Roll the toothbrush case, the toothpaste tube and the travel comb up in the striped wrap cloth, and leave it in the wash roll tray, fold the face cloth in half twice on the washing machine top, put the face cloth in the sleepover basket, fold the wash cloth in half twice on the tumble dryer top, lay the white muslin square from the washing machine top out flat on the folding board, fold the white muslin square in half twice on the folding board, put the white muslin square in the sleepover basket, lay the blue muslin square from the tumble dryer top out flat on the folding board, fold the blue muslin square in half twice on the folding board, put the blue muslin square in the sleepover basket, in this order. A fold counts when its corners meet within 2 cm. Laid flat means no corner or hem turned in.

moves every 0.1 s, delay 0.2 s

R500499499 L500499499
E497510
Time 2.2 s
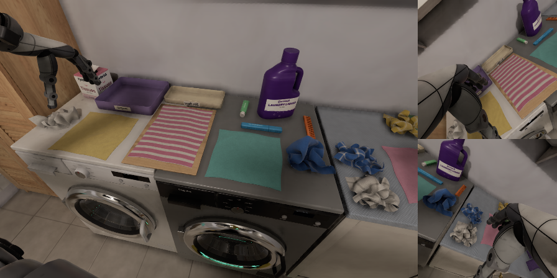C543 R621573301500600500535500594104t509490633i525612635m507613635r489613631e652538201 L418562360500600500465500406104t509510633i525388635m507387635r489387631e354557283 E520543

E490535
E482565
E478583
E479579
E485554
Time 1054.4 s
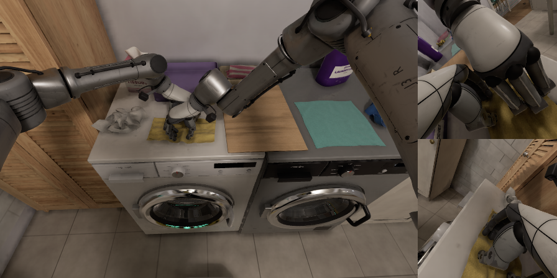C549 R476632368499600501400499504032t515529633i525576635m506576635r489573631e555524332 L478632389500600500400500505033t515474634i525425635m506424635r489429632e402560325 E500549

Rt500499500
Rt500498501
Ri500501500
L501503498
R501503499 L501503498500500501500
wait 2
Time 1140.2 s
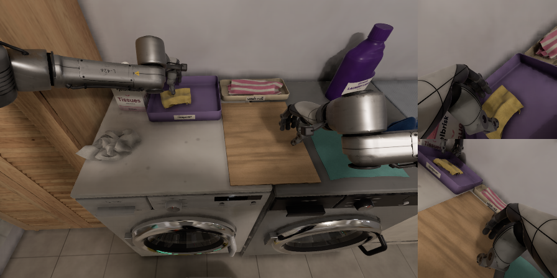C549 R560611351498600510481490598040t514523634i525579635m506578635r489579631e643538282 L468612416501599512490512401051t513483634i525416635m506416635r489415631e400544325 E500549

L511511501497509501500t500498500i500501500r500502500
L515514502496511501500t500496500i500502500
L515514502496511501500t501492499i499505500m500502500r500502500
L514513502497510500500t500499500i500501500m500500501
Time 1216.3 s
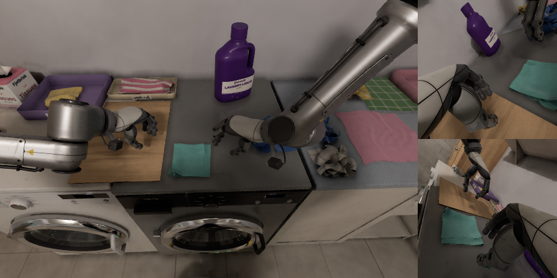C549 R512617344471594519421466551040t514523634i525579636m507579635r489579631e583499319 L452615351507599513453514413039t514477634i525422635m507422635r489421631e358543287 E500549

L505500497500504500500r500501500
L512500493499510501500e504493507
L517500490497514502500t500498500r500502500
L519500489497515502500t501493499i500502500m500501500r500501500
L520500488497516502500t500498500i500501500
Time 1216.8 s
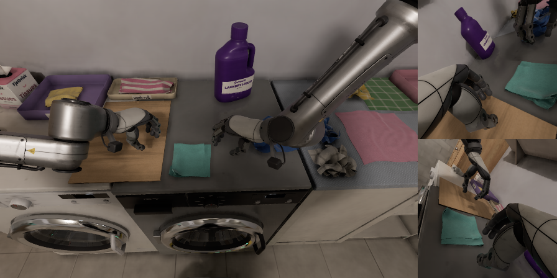C549 R512617344471594519421466551040t514523634i525579636m507579635r489579631e583499319 L455615349507599511445513418039t514477634i525422635m507422635r489422631e359542288 E500549

R501499499 L519500488497516502500t500499500m500500501r500501500
L519500489497515502500t500495499i500502500m500501500r500502500
L520501489497515502500t500499500i500501500m500501500r500501500
L520502489498514502500i500500501r500501500
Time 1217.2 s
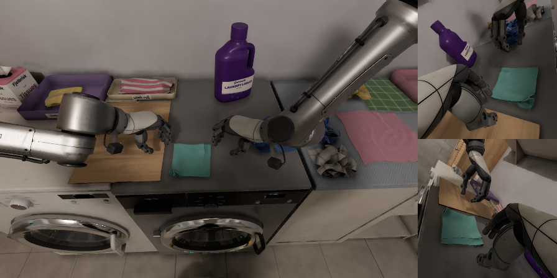C549 R512617344471594519421466551040t514523634i525579636m507579635r489579631e582499319 L463616344505600506427508432035t515473634i525423635m507422636r489423631e363538293 E500549

L519504490499512501500t500496499i500503499m500503499
L518506491499511501500t500502500i500501500m500501500
L519506491499511501500i500501500m500501500
L519506491499511501500
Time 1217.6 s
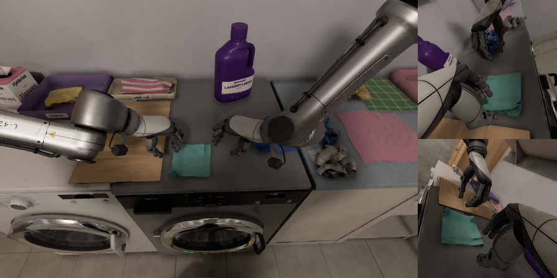C549 R512617344471594519421466551040t514523634i525579636m507579635r489579631e582498319 L470618340504600502415504448028t515470633i525426635m507425635r489425631e368535299 E500549

L519505491500510501500
L519506490500510501500e520495518
L519506490499510501500e520494518
L516508492499509501500
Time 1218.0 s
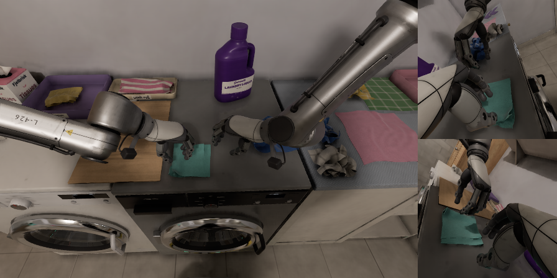C549 R512617344471594519421466551040t514523634i525579636m507579635r489579631e582498319 L478621336502600501408502462032t515473634i525425635m507425635r489425631e374535306 E500549

L512512493500507501500
L506516496500504500500
L502518497
L499515498
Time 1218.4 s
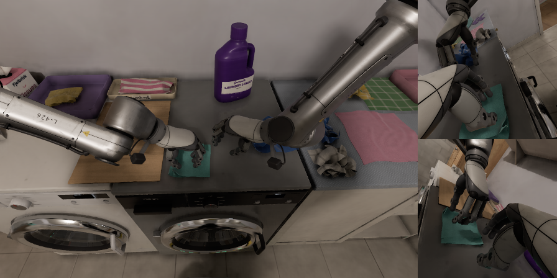C549 R512617344471594519421466551040t514523634i525579636m507579635r489579631e582499319 L484625333501600500404501473032t515473634i525425635m507425635r489425631e381535312 E500549

hold
hold
L501499499
hold
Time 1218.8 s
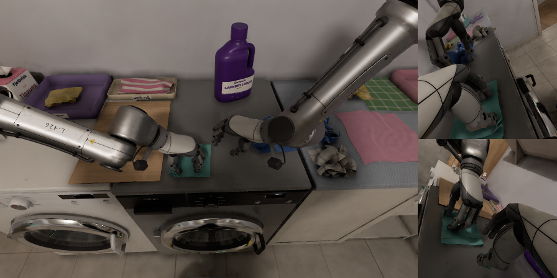C549 R512617344471594519421466551040t514523634i525579636m507579635r489579631e582499319 L484630333501600500404501474032t515473634i525425635m507425635r489425631e381541313 E500549

Lt500502500i500498500m500499500r500498500
L500501499
L500503499
L501503499m500499500
L501503499
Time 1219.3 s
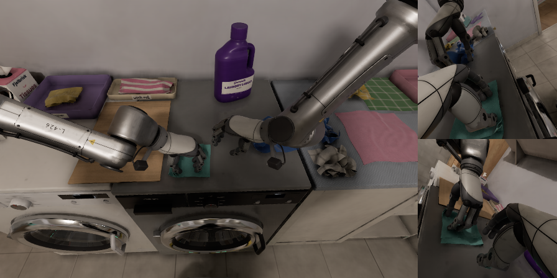C549 R512617344471594519421466551040t514523634i525579636m507579635r489579631e582499319 L484631333501600500404501473035t514475634i525424635m507424635r489423631e381541313 E500549

L500503499
hold
hold
Lt500501501
Li500499500
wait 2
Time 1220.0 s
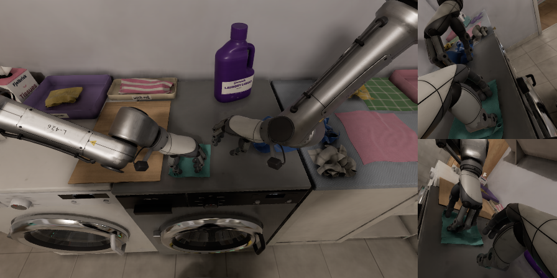C549 R512617344471594519421466551040t514523634i525579636m507579635r489579631e582499319 L484631334501600500404501474035t514475634i525424635m507424635r489423631e381542313 E500549

Li501498500
L500503499500500501500
L500502499500500502500t499503500i500497500m500498500r500498500
Lt499504500i500496501m500497500
L498502498i500496501
L497502498t499507500i500493501m500495501r500497500
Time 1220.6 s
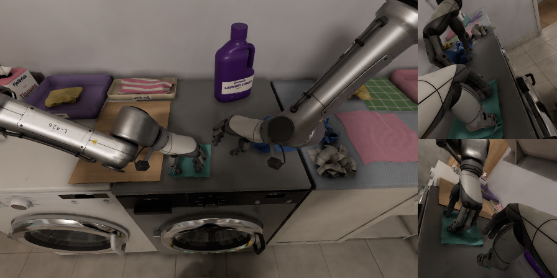C549 R512617344471594519421466551040t514523634i525579636m507579635r489579631e582499319 L484631334500600500404500473035t514475634i525423635m507423635r489422631e382541314 E500549

L497503498m500497501r500499500
L497503498t498511501i500490501m500495501r500496500
L497502498t498509501i501492501m500497501r500499500
L496503498499500501500t498513500i501489500m500494500r500496500
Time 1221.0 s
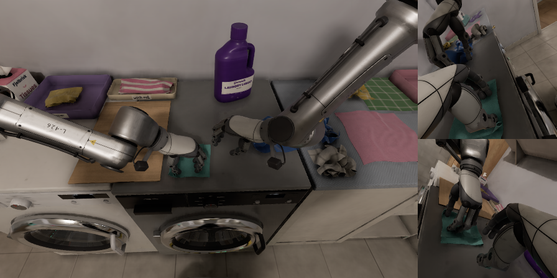C549 R512617344471594519421466551040t514523634i525579636m507579635r489579631e582499319 L483631333500600500404500474039t514476634i525421635m507419635r489419631e381541314 E500549

Lt499509500i501492501m500497500r500499500
L497503498t498514500i501489501m500494500r500496500
L497502498t497517500i501487500m500493500r500496500
L497503498t497517500i501486500m500493500r500496500
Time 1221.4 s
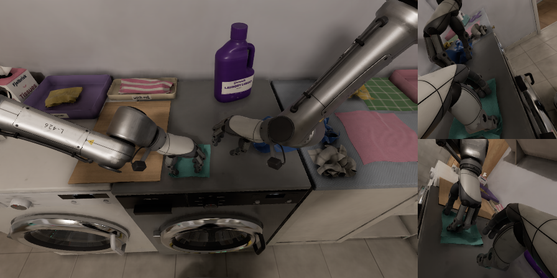C549 R512617344471594519421466551040t514523634i525579636m507579635r489579631e582499319 L482631333500600499404500474046t514479634i525417635m507416635r489416631e381541313 E500549

Lt497517499i501488499
hold
Lt499507500i500495500m500498500r500501500
L499502499t500494500i500503500m500501500r500502500
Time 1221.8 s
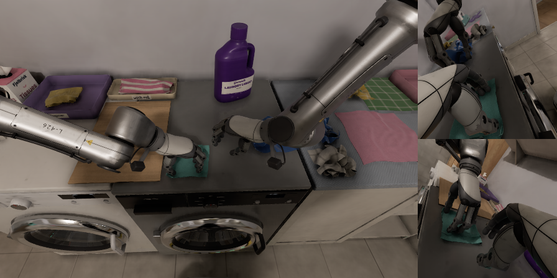C549 R512617344471594519421466551040t514523634i525579636m507579635r489579631e582499319 L482631333500600499404500474060t513485634i525409636m507409635r489412631e380540313 E500549

Lt501485499i499508500m500504500
Lt501479497i499512499m500506499
Lt501484498m500506500r500503500
Lt500494499i500507500m500505500r500506500
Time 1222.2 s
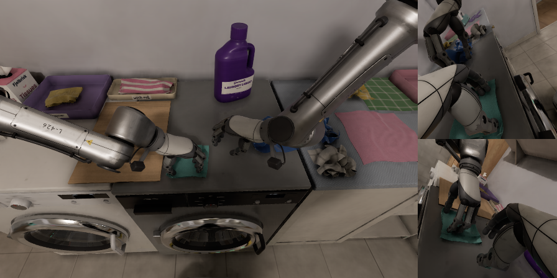C549 R512617344471594519421466551040t514523634i525579636m507579635r489579631e582499319 L482631333500600499404499474055t513481634i525410635m507410635r489413631e381540313 E500549

L500499499500500500500t499501501m500504500r500507500
L499494499t498505501i500501500m500502500r500503500
L498486500501499500500t497511502i500495501m500497501r500496500
L493481503502496499500t497518502i500490501m500492501r500490500
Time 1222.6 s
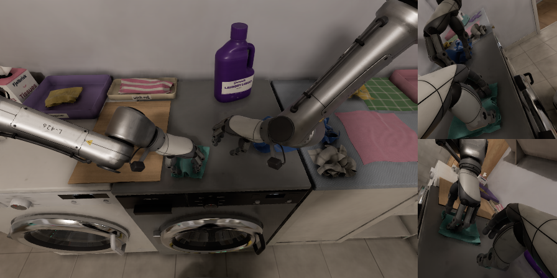C549 R512617344471594519421466551040t514523634i525579636m507579635r489579631e582499319 L482631333500600499404500474033t516468632i524420635m506417635r489419631e380540312 E500549

L486482505502492497500t497517501i500490501m500492501r500490500
L481485507502489496500i500494500m500495500
L480486507502489495500t500500499i500502500m500502500r500502500
L480487508502489495500t500501500i500500499m500500499r499500500
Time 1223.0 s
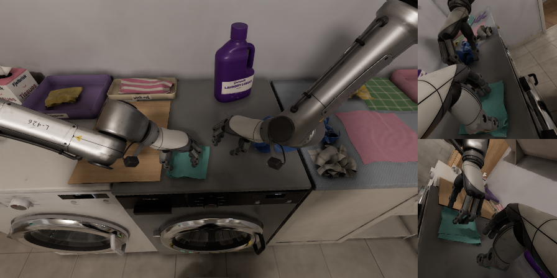C549 R512617344471594519421466551040t514523634i525579636m507579635r489579631e582499319 L478625334502600501405502468057t513485634i524411636m507411636r489411631e375537308 E500549

L479489509502489496500t500500499i500501500r499500500
L479492509502489497500t500501500i500499500m500499500r500498500
L478494508503489497500r501500500
L478495508503489497500
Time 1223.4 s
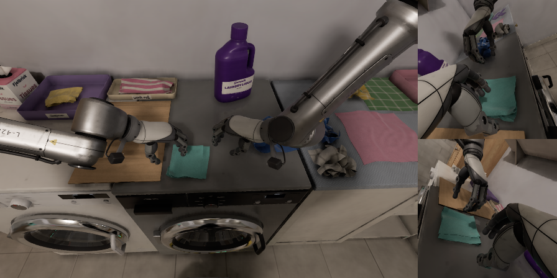C549 R512617344471594519421466551040t514523634i525579636m507579635r489579631e583499319 L470620338508600505412510453061t512488634i524411635m507411635r488410631e366539297 E500549

L477495508503489497500t500499500
L478495509502489497500i500501500m500501500
L478495508502489497500
L484497506502492498500
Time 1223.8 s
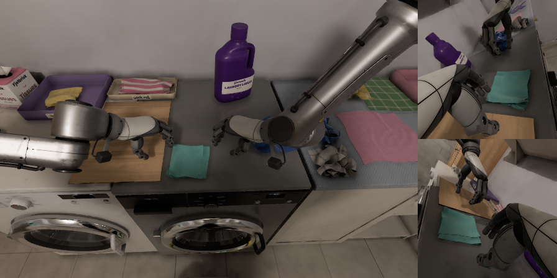C549 R512617344471594519421466551040t514523634i525579636m507579635r489579631e583499319 L460617343512599510422515440061t512488634i524411636m507410635r489410631e359542287 E500549

hold
L500499500
hold
hold
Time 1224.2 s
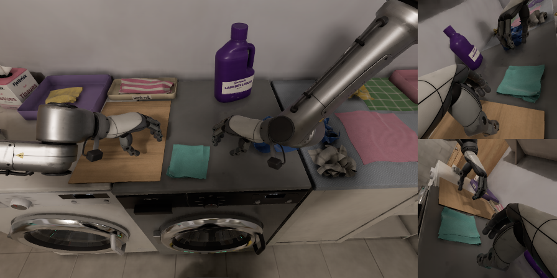C549 R512617344471594519421466551040t514523634i525579636m507579635r489579631e583499319 L454616346514598513429519432060t512487634i524412636m507411635r489410631e355544281 E500549

hold
R505482501500501499500t500499500i500501500m500502500r500501500 L497491508500493500500
R510464504500502499500m500501500 L494484518499487501500
R512456504499502498500t500497500i500503500m500503500r500503500 L493480522498484501500e507488511
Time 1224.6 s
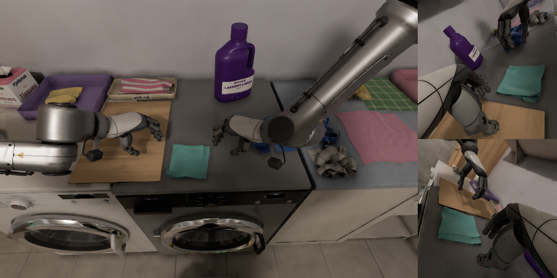C549 R512616344472594519421466551040t514523634i525579636m507579635r489579631e583499319 L454616346514598513430519431059t512487634i524412636m507411635r489410631e355543281 E500549

R512458504499502498500t500499500i500501500m500501500r500501500 L494480522498484502500
R512458505499502498500t499496500i500503500m500503500r500504500 L493479523499484502500
R511461505499502499500 L494481521499485502500
R507474503499501499500r500502500 L497487512499491501500
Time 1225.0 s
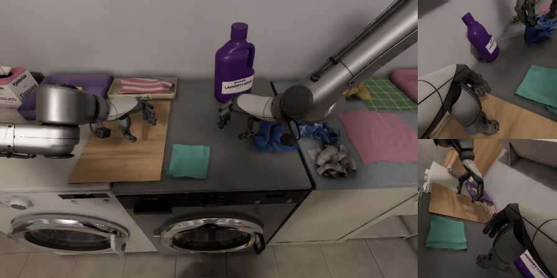C549 R517598347474595519422468554044t514521634i525581636m507581635r489582631e586484308 L450608356509599513447516416059t512487634i524412636m507411635r489410631e357539284 E500549

Ri500501500
L500499500
hold
R500499499
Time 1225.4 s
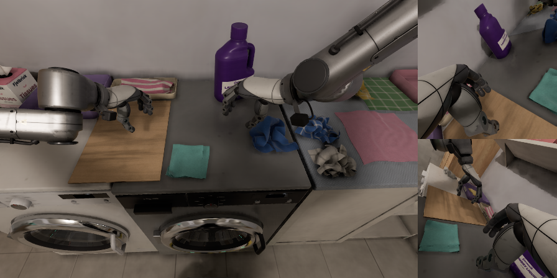C549 R519590348476595518422470555049t513518634i525583636m507583635r489584631e589476299 L448604360507599513457514411059t512487634i524412636m507411635r489410631e359537287 E500549

hold
hold
hold
hold
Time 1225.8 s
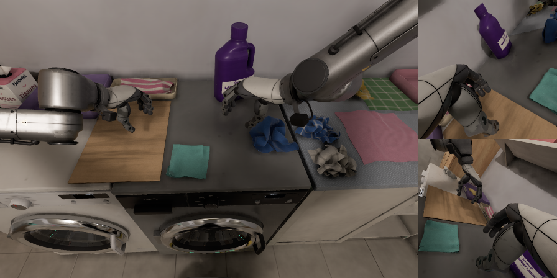C549 R519590348476595518422470555050t513518634i525583636m507583635r489584631e589476299 L448604360507599513457514411059t512487634i524412636m507411635r489410631e359537287 E500549

L501499499 B500502500
B499506500
B497513500
L499499498 B495521500
B494528500
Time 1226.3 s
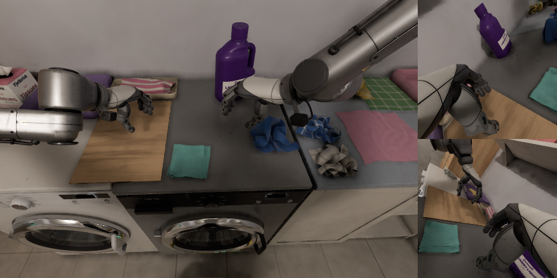C549 R519590348476595518422470555050t513518634i525583636m507583635r489584631e589476299 L448604360506599513457514411059t512487634i524412636m507411635r489410631e359537287 E500549

B493535500
B492541500
B490547500
B489552501
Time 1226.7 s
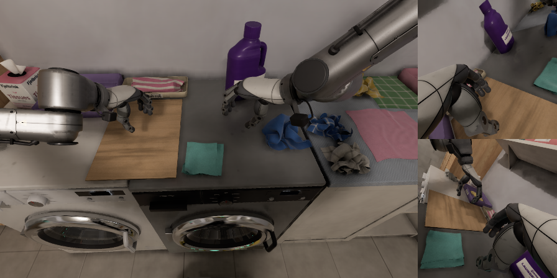C549 R519590348476595518422470555050t513518634i525583636m507583635r489584631e591476299 L448604360506599513457514411059t512487634i524412636m507411635r489410631e361537287 E500549

B488558501
B488562500
B487565500
B486567500
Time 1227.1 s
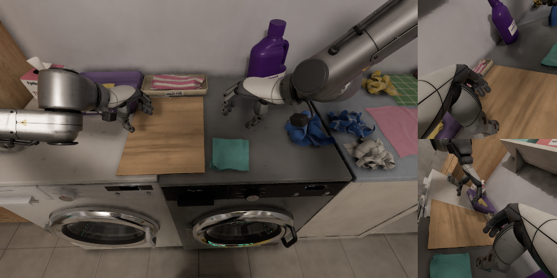C549 R519590348476595518422470555050t513518634i525583636m507583635r489584631e592476299 L448604360506599513457514411059t512487634i524412636m507411635r489410631e362537287 E500549

B485570500
B485572500
L500499499501499500500 B485572501
B485572501
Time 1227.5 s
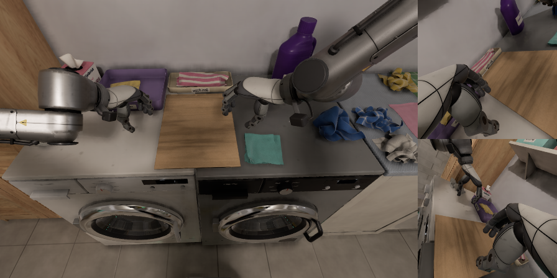C549 R519590348476595518422470555050t513518634i525583636m507583635r489584631e592476299 L448604360506599513457514411059t512487634i524412636m507411635r489410631e362537288 E500549

L501499499500500500500 B485571500
B486569500
B486567501
B487564500
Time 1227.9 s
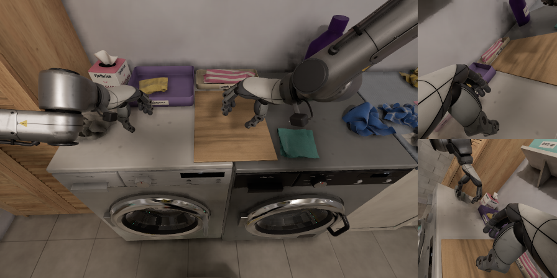C549 R519590348476595518422470555050t513518634i525583636m507583635r489584631e593476299 L448604360507599513457515411059t512487634i524412636m507411635r489410631e363537288 E500549

B488560500
B489556500
B490550500
B491544500
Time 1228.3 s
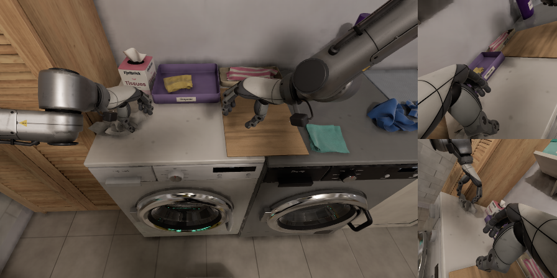C549 R519590348476595518422470555050t513518634i525583636m507583635r489584631e592476299 L448604360507599513457515411059t512487634i524412636m507411635r489410631e362537288 E500549

B492538501
L502499499 B493532501
B494526500
B496518500
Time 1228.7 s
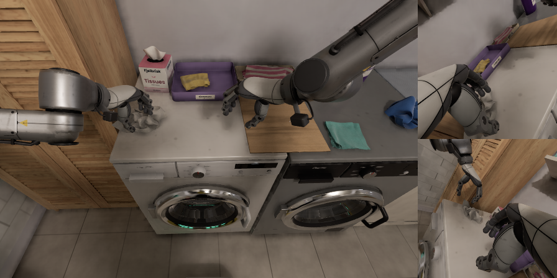C549 R520590348476595518422470555050t513518634i525583636m507583635r489584631e592476299 L449604360507599513457515411059t512487634i524412636m507411635r489410631e361537288 E500549

B498510500
hold
hold
hold
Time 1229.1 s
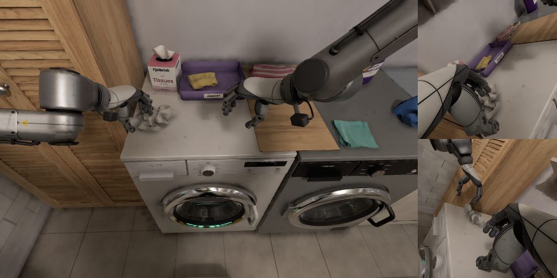C549 R520590348476595518422470555050t513518634i525583636m507583635r489584631e590476299 L449604361507599513457515411059t512487634i524412636m507411635r489410631e360537287 E500549

hold
hold
L500499499
R499501497499499500500
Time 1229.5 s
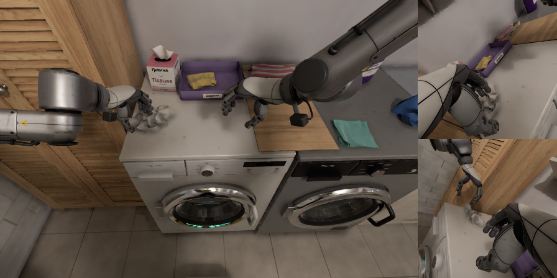C549 R519590348476595518422470555050t513518634i525583636m507583635r489584631e589476299 L448604360507599513457515411059t512487634i524412636m507411635r489410631e359537287 E500549

R494503494496497501500
R487506489493494502500e504512510
R481509484489491502500e505516513
R478512480487488502500e506521517
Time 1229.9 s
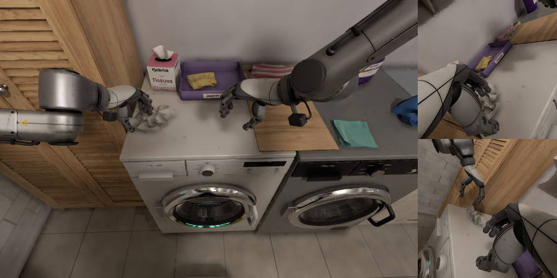C549 R517591346475596513421472554050t513518634i525583636m507583635r489584631e589476300 L448604361507599513457515411059t512487634i524412636m507411635r489410631e359537287 E500549

R478513477485487500500e509526519
R480515476484487498500e512531520
R483515479485488495500
R487516484487491492500e516541521
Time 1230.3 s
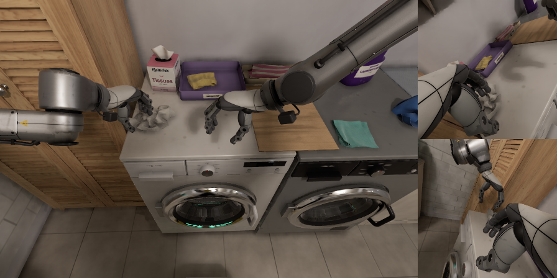C549 R508597337475596490412482544050t513518634i525583636m507583635r489584631e590483305 L448604361507599513457515411059t512487634i524412636m507411635r489410631e359537287 E500549

R492515492490494490500e517544520
R496515501495498488500e518547518
R498513512500504487500e519549516
R500510524505510488500e517548513
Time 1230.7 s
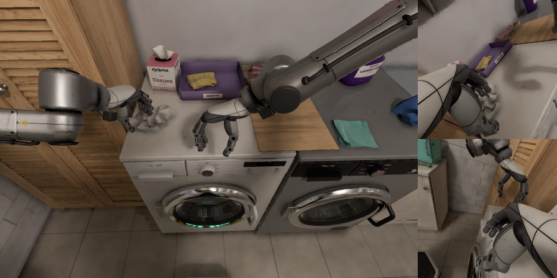C549 R503603331490595471406501535050t513518634i525583636m507583635r489584631e595497313 L448604360507599513457515411059t512487634i524412636m507411635r489410631e359537287 E500549

R503505534509515490500e517545509
R505501541512520493500e516543506
R507495546514524496500e514542504
R509490547515526499500e513540502
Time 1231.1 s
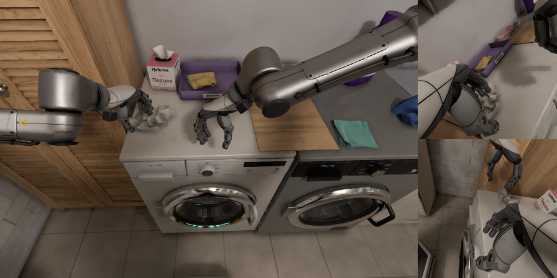C549 R504607343503598478415514550050t513518634i525583636m507583635r489584631e602516319 L448604360507599513457515411059t512487634i524412636m507411635r489410631e359537287 E500549

R512487545516526502500e512536500
R514485540515524504500e509532499
R514484533513522505500e508526498
R513486526511518504500e507520498
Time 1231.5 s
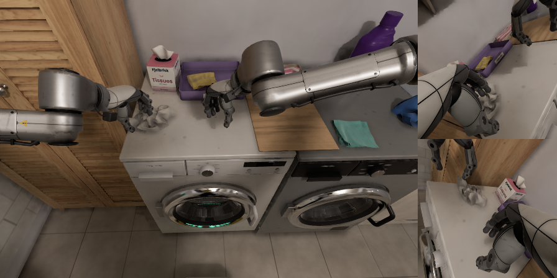C549 R508603364499600498440501580050t513518634i525583636m507583635r489584631e607532319 L448604360507599513457515411059t512487634i524412636m507411635r489410631e359537287 E500549

R510490518508513503500e504515499
R505493510505507502500e502509500
R502497503503503501500
hold
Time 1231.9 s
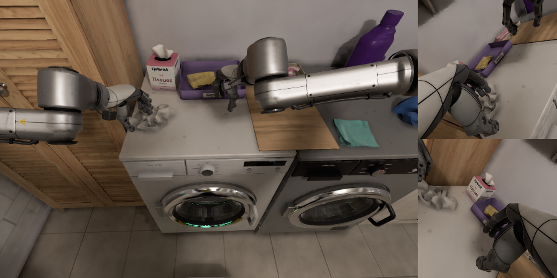C549 R513597375495599512461487591050t513518634i525583636m507583635r489584631e610540318 L448603360507599513457515411059t512487634i524412636m507411635r489410631e359536287 E500549

hold
R483505496500498500500t500502500i500498500m500498500r500498500 L486498497t500499500i500501500m500501500r500501500
R466510494499498499500t500505500m500499500r500496500 L472497496t500496500i500502500r500503500
R456512493499498499500t501511498i499494499m500497499r500496500 L463497495t500499500i500501500m500501500r500501500
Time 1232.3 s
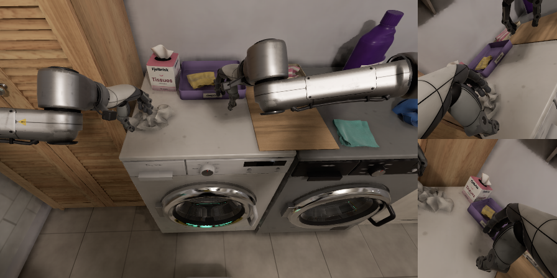C549 R512597376494599514462485591050t513518634i525583636m507583635r489584631e611541318 L448603360507599513457515411059t512487634i524412636m507411635r489410631e359536287 E500549

R456511494499498499500t500502500i500497500m500497500r500498500e461510520 L463497496t500498500i500501500m500501500r500503500
R458512493499498500500t500499500i500499500m500499500r500497500e461509517 L464496496500501500500t500492499i500505499m500503499
R459512494500498500500t500503500i500498500m500499500r500496500e462511514 L465496496t500497500i500503500m500503500r500503500
R460514495499498500500t500500501i500499500r500499500e462513512 L465496495t500498500m500501500
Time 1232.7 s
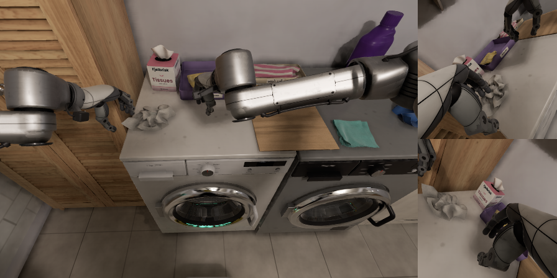C549 R494603373495599512459487590039t514524634i525579635m507580635r489580631e598546326 L433603359507599513457515411055t513484634i524413636m507413635r489413631e354533275 E500549

R459513498499498499500t500503500i500496500m500495500r500497500e458512511 L465496495t500495500i500503500m500503500
R459514501499499499500e457512509 L465499496t500501500i500501500m500502500
R460515504499500500500t501503500i500496500m500496500r500497500e457511507 L465503496m500501500
R460516505499500500500t500505499i500498500m499500500 L466506496
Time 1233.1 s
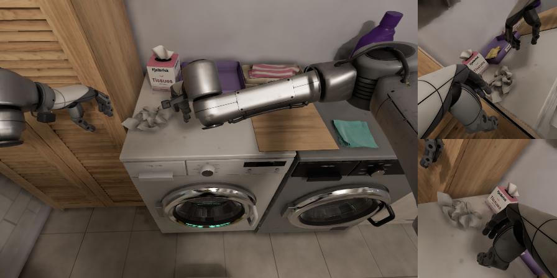C549 R476609372496599510457489589036t514525634i525576635m507577635r489576631e580551331 L418602357507599513456515411046t514479634i524418635m506416635r489415631e351528263 E500549

R463514504499500500500t501511498i500495499m500499500 L468505497
R477508502t500501500i500499500m500500501 L481502497
Rt500503500i500497500m500498500
Rt499494501i500502501m500499500 L502498499
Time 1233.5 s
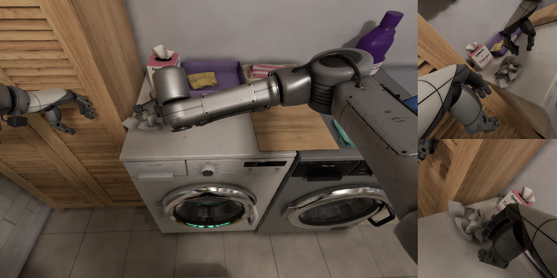C549 R460616374498600507457492590024t516533633i525572635m507575635r489574631e563554334 L404604356507599513456515411049t513482634i524417635m506416635r489415631e350525255 E500549

hold
R501499499500500500500
hold
hold
